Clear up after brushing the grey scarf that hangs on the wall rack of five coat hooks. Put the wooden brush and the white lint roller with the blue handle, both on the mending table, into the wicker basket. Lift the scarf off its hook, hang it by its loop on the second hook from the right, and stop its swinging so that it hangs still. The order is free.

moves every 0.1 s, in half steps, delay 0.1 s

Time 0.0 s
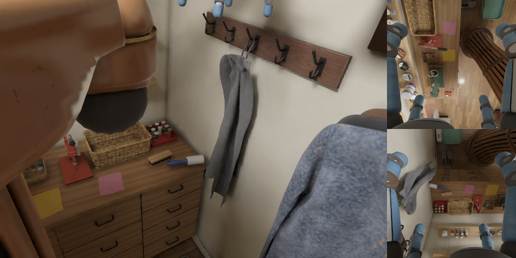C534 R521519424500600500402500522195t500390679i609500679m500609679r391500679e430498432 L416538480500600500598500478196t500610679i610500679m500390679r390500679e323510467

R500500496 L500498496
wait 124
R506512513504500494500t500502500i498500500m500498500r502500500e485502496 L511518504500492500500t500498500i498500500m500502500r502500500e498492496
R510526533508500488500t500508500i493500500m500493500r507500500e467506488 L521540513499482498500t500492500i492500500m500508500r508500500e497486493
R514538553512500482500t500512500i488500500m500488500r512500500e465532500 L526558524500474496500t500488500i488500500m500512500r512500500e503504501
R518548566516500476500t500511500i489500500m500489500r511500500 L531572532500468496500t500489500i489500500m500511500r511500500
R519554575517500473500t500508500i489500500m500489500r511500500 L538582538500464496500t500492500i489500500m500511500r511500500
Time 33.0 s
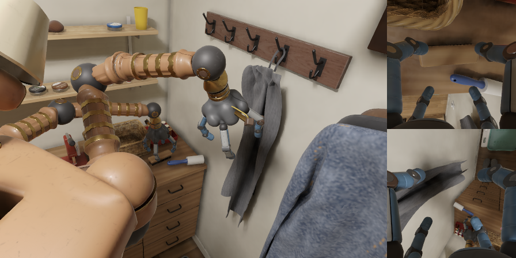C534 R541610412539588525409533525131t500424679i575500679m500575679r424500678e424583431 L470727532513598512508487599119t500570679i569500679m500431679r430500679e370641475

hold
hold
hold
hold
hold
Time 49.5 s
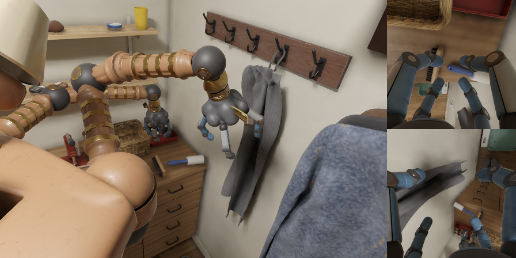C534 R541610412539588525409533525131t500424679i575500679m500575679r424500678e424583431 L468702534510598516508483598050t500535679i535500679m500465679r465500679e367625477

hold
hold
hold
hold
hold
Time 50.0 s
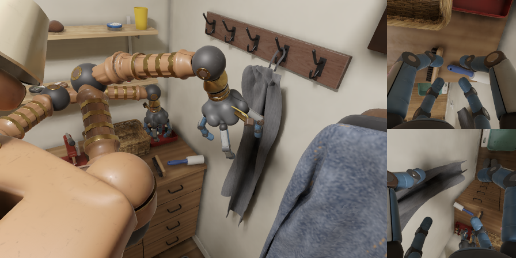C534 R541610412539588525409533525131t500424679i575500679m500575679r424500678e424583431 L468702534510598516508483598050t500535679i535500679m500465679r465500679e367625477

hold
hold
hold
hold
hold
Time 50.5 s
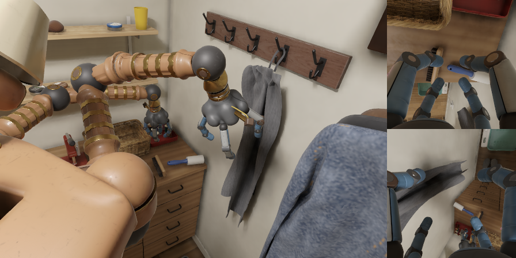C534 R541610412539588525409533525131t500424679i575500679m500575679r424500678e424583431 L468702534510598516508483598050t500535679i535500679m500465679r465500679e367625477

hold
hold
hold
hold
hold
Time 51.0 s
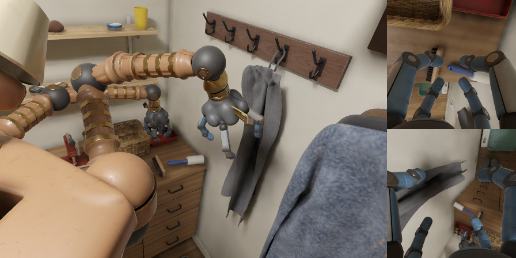C534 R541610412539588525409533525131t500424679i575500679m500575679r424500678e424583431 L468702534510598516508483598050t500535679i535500679m500465679r465500679e367625477

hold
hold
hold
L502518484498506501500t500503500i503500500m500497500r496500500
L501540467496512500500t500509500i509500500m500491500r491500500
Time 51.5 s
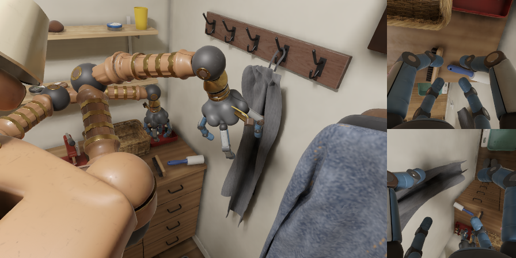C534 R541610412539588525409533525131t500424679i575500679m500575679r424500678e424583431 L468702534510598516509483598050t500535679i535500679m500465679r465500679e367626477

L500558454496516500500t500514500i514500500m500486500r486500500
L499566448496518500500t500517500i517500500m500483500r483500500
L497570447495520498500t500515500i516500500m500484500r484500500
L496568450495520498500m500490500
L499568457495516498500
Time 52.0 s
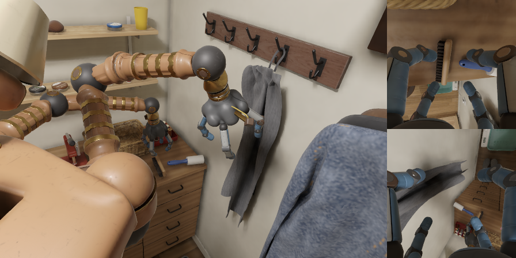C534 R541610412539588525409533525131t500424679i575500679m500575679r424500678e424583431 L468720521512599510525487596091t500556679i554500679m500445679r445500679e362636477

L501566467496512500500
L504564483498508501500
L507562497
L507554501
L504542500
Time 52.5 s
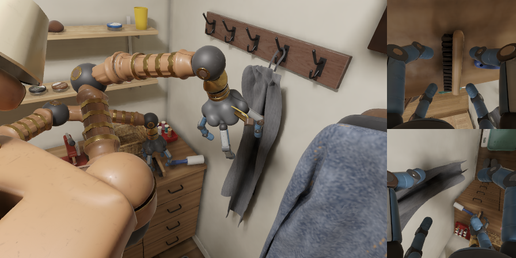C534 R541610412539588525409533525131t500424679i575500679m500575679r424500678e424583431 L469739516513599506533490594096t500558679i558500679m500443679r442500679e365646475

L502520499
hold
L499498498
hold
hold
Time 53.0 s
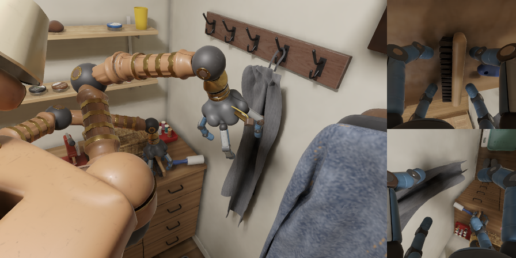C534 R541610412539588525409533525131t500424679i575500679m500575679r424500678e424583431 L469743516513599506533490594096t500558679i558500679m500443679r442500679e366648475

hold
Lt500494500i495500500m500505500r506500500
L499498498t500488500i489500500m500511500r511500500
L502500499t500487500i488500500m500512500r513500500
Lt500487500i488500500m500512500r513500500
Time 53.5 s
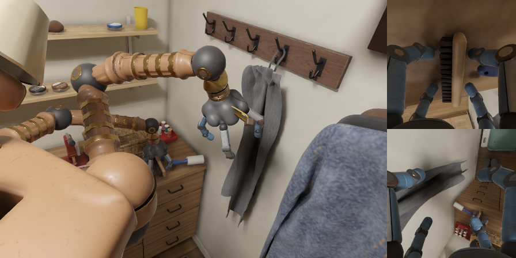C534 R541610412539588525409533525131t500424679i575500679m500575679r424500678e424583431 L469743516513599506533490594081t500550679i551500679m500449679r449500679e366648475

Lt500487500i487500500m500512500r513500500
Lt500487500i487500500m500512500r513500500
L499496498t500501499i487500499r512500499
L499492498t500495497i494501497m499506497r505499497
L500478500t500490495i488503494m498512494r510498494
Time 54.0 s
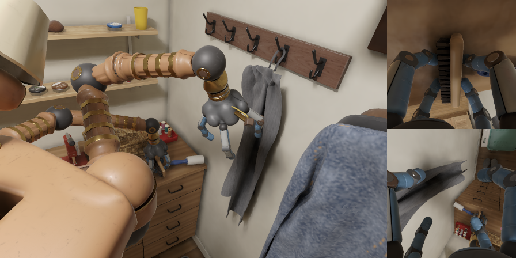C534 R541610412539588525409533525131t500424679i575500679m500575679r424500678e424583431 L470743516513599506533490594058t500539679i538498680m502462680r463502680e366648475

L500460500t500484494i485503492m497515492r515497492
L497436497t500486494i485504493
L494416496i486506493m496514494r514496494
L492406497i486508494
L492408497i486509494r513494494
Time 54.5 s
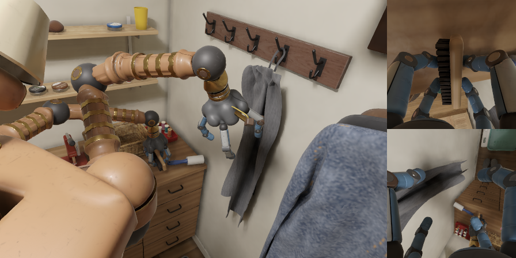C534 R541610412539588525409533525131t500424679i575500679m500575679r424500678e424583431 L469727516513599507533489594053t500536678i536496678m503463677r465503678e362638477

L493408494
L496410491498500501500i486511495m494513495r513494495e496468502
L498426490e498474501
L497448493i486512494r512493495
L498472496
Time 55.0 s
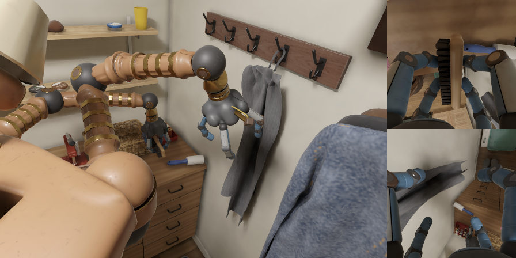C534 R541611412539588525409533525131t500424679i575500679m500575679r424500678e424583431 L467704515513599507533489594053t500536678i537497678m503464677r465502677e359627477

hold
Li486513494m492513495r512492495
hold
hold
L493496503500492500500
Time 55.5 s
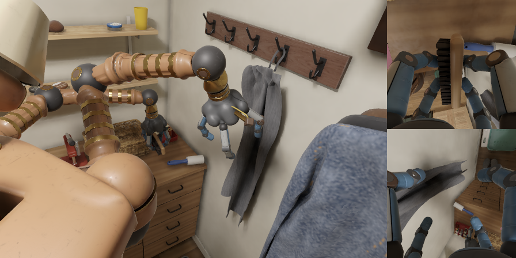C534 R541610412539588525409533525131t500424679i575500679m500575679r424500678e424583431 L468703515513599506533490594053t500536678i537497678m503464677r465502677e360627477

L484496509500482500500m491513495r512491495
L476496515500474500500
L471496519500468500500
L471496523500466500500
L469496524500466500500m490513494r512490494
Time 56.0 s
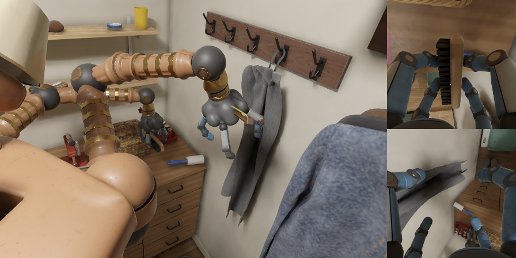C534 R541610412539588525409533525131t500424679i575500679m500575679r424500678e424583431 L461703520511599509508490599053t500536678i537497678m503463677r465502677e356626478

L467498525500464500500
L466498523500464500500
L468498522500466500500m489513494r512489495
L469498524500464500500
L469500524500464500500
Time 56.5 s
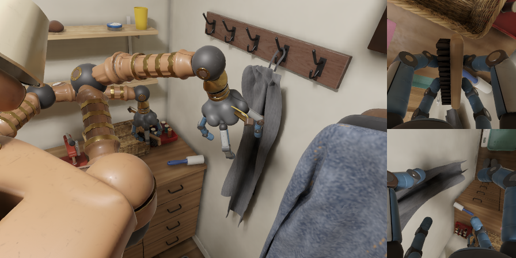C534 R541610412539588525409533525131t500424679i575500679m500575679r424500678e424583431 L452703527508599512473491596053t500536678i537497678m503463677r465502677e351625478

L469500524501466502500
L469498524501466502500
L471496523500464500500
L469496524500464500500
L469498524500464500500
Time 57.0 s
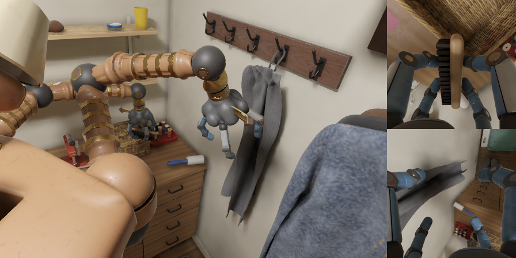C534 R541610412539588525409533525131t500424679i575500679m500575679r424500678e424583431 L443703535503599513442491581053t500536678i537497678m503463677r465502677e349624478

L469500524501464502500
L467498525501464502500
L469496524502466499500
L469496524502466499500
L469496524500464500500
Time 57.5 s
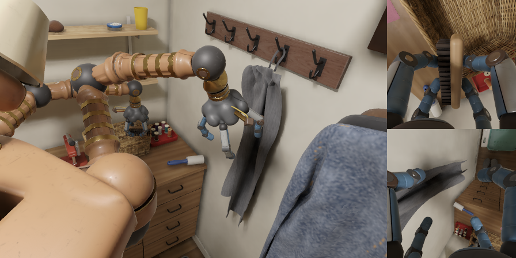C534 R541610412539588525409533525131t500424679i575500679m500575679r424500678e424583431 L434703543498599514418491556053t500536678i537497678m503463677r465502677e347623477

L471494523500464500500
L471496523501464502500
L471504523501466502500
L474532520500472500500
L477562518500478500500
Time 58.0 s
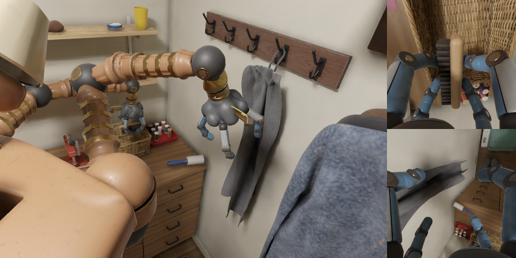C534 R541610412539588525409533525131t500424679i575500679m500575679r424500678e424583431 L426706550494599512404491526053t500536678i537497678m503463677r465502677e348625478

L485582515
L492590512503496501500
L494590507
L493582505
L493564505502502499500
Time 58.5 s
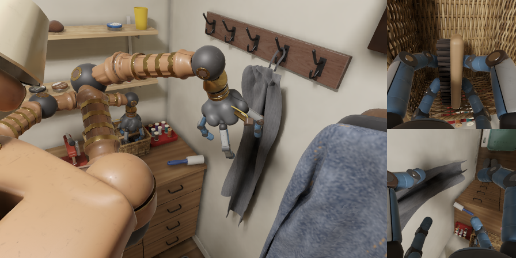C534 R541610412539588525409533525131t500424679i575500679m500575679r424500678e424583431 L423731554492599511403490520053t500536678i537497678m503463677r465502677e352639477

L495548504
L497538503
L500532500
L499516498
hold
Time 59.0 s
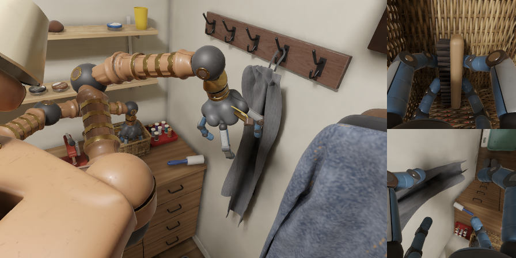C534 R541610412539588525409533525131t500424679i575500679m500575679r424500678e424583431 L422741556493599512403490521053t500536678i537497678m503463677r465502677e354645476

hold
L501496497
Lt501491496i489504495m496510496r509492496
Lt500497499i496503499m497503499r503497499
Lt500501500i501500500m500499500r499500500
L500494496t500502500i501501500
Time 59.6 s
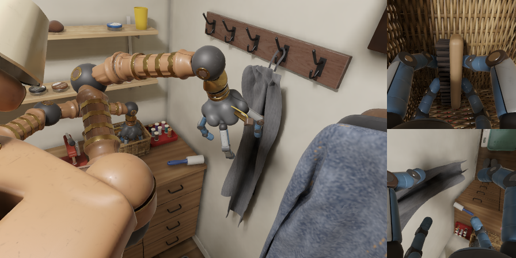C534 R541610412539588525409533525131t500424679i575500679m500575679r424500678e424583431 L422741556493599512403490521055t500537678i538496678m503462678r464502677e354645476

L500490496t500502500i502501500m499499500r498499500
L502472495t500502500i502502500m499498500r497499500
L505450491t500506500i506502500m498494500r494499500
L506420489t500512500i513503500m498486500r486498500
L507400486t500513500i514503500m498486501r486498501
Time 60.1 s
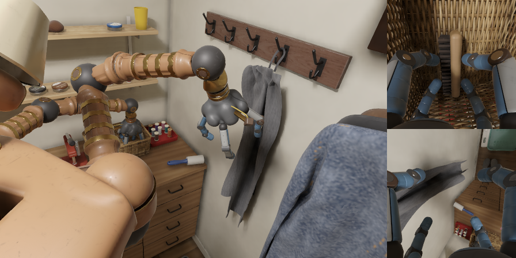C534 R541610412539588525409533525131t500424679i575500679m500575679r424500678e424583431 L423730554493599513403490521069t500544679i545498678m502456678r457501678e351638477

L508394483i509502500m498491501
L511400480
L527412477498502501500
L549428472501504502500t500498500i498500500m500502500r502500500e532472499
L574454464505506502500t500496500i496500500m500504500r504500500e550484500
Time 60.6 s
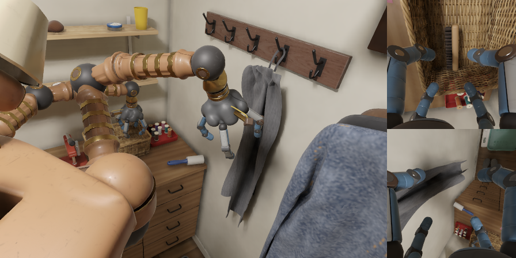C534 R541610412540588525409533525131t500424679i575500679m500575679r424500678e424583431 L430705549493599514403490522086t500553679i553500678m500447679r447500679e351625478

L591480458506508504500t500496500m500504500e569496498
L598496455507510506500t500499500
L598502455509510505500t500495499i492500498m500508498r508500498
L598504455508510503500t500499500i499500500m500502500r501500500
L601500456508510503500t500495498i493500498m500507498r507500498
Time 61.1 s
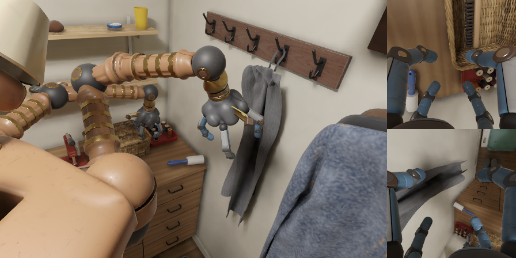C534 R541610412539588525409533525131t500424679i575500679m500575679r424500678e424583431 L459704537490597522406484531074t500547678i546500678m500454678r454500678e370623476

L599500453508510503500t500502501i503500501m500497501r497500501
L597500452510510502500
L597500452510510502500
L599502451508510503500
L597506452510510502500
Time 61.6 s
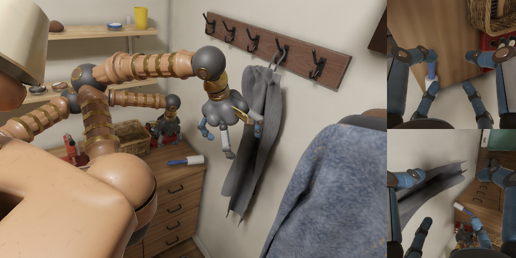C534 R541610412539588525409533526131t500424679i575500679m500575679r424500678e424583431 L484704525489595529410478537077t500549679i549500678m500452679r452500678e394624469

L593512453510510502500
L579532466508510503500
L560554483507508501500
L529576503
L501584517
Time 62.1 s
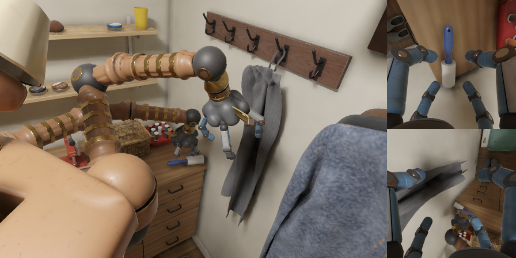C534 R542611411539588525409533526131t500424679i575500679m500575679r424500678e424583431 L504716519489593535413474542077t500549679i549500678m500452679r452500678e415632458

L488570518
L487548514
L490524507
L496506500
hold
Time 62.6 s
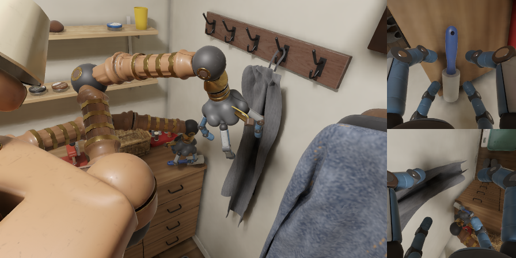C534 R542610412539588525409533525131t500424679i575500679m500575679r424500678e424583431 L503728522490593536413474542077t500549679i549500678m500452679r452500678e416639457

hold
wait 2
L496498500
L493498499
hold
hold
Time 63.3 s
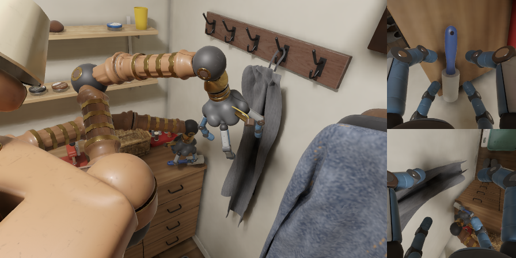C534 R542611412539588525409533525131t500424679i575500679m500575679r424500678e424583431 L502728522490593536413474542077t500549679i549500678m500452679r452500678e415639457

hold
L496516506500502500500t500495499i496500500m500504500r504500500
L494534511t500495499
L493548514t500495500m500505500r504500500
L492550517t500501500i500501500m500501500r500500501
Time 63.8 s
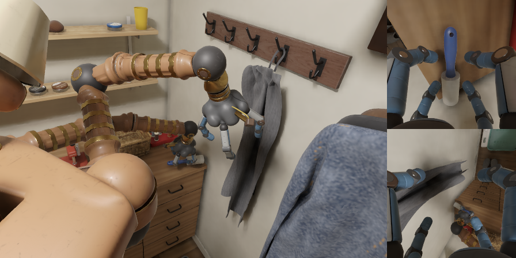C534 R542610412539588525409533525131t500424679i575500679m500575679r424500678e424583431 L502734524490593535414474543070t500545678i546500678m500455679r455500678e418644455

L491544515t500497500i495500499m500505499r505500499
L492532512t500499500i499500500m500501500r502500500
L493516505i498500500m500503499r504500499
Lt500494498i491500498m500510497r510500497
L497498497t500499500i500500501m500501500r501500500
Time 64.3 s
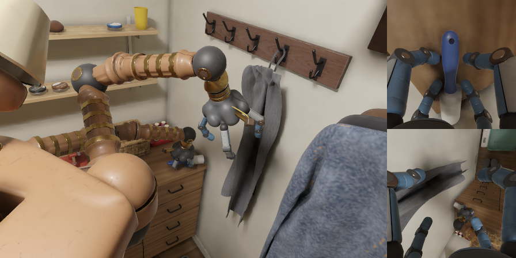C534 R542611412539588525409533525131t500424679i575500679m500575679r424500678e424583431 L501743528490593535414474543065t500543678i543500678m500459678r459500678e421650451

Lt500501501i501500501m500497501r497500501
Lm500494502
hold
hold
L496496495
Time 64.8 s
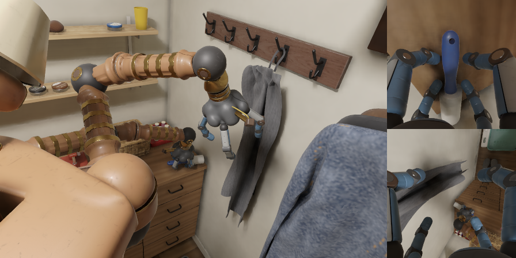C534 R542611412539588525409533525131t500424679i575500679m500575679r424500678e424583431 L501744528490593536414474543065t500542679i542500679m500458679r458500679e421650451

L498494494
hold
hold
hold
Lt500494500i495500500m500505500r505500500
L497498497t500488500i489500500m500511500r510500500
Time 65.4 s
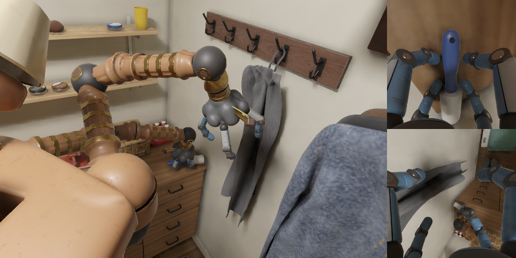C534 R542611412539588525409533525131t500424679i575500679m500575679r424500678e424583431 L501743528490593536414474543063t500541679i542500679m500458679r458500679e421650451

L496500495t500487500i488500500m500512500r511500500
Lt500487500i488500500m500512500r512500500
Lt500493500i491500500m500512500r512500500
Lt500501499i501501499m500512500r512500500
L497496497m500500499r509500500
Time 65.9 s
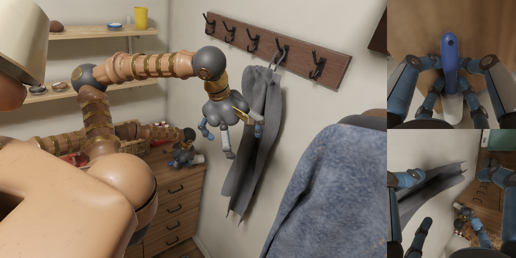C534 R542610412539588525409533525131t500424679i575500679m500575679r424500678e424583431 L501744528490593536414474543035t500529680i531498680m501474680r474501680e421650451

L497490497t500485493i481502491m499514491r513499492
L497474497t500473487i465501481m499529480r528498480
L497454499t500468482i456501472m498539472r537498470
L497432497t500482489i473501483m498526482r524499482
L494414492t500487492m500520486
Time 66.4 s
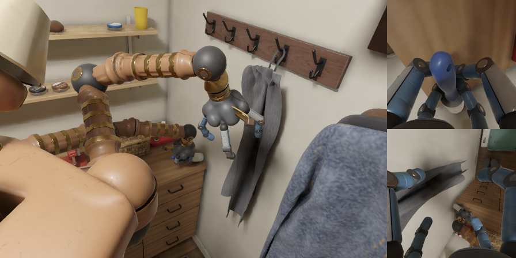C534 R542611412539588525409533525131t500424679i575500679m500575679r424500678e424583431 L501734528490593536414474543001t500511671i509500669m500490670r491501670e418644455

L497404484t500512508i515500510m500487509r486499509
L501402478t500508507i509500509m500492509r492499509
L503400477t500506506i509499508m500492508r491499508
L504402479t500499502i501499503m500500503r499500503
L501424482t500496500i496500500m500504500r504500500
